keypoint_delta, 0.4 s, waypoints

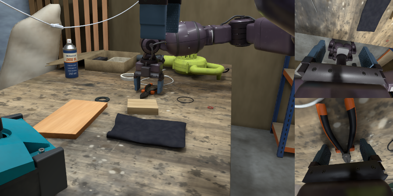R 12 323 982, 0 100 -1, 94 0 -33, 82. L 25 43 461, 0 100 0, 29 0 96, 94. Camera 344, 1 35 94, 100 -2 0

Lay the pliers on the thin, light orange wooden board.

R501508500500499502499499500 L500500500
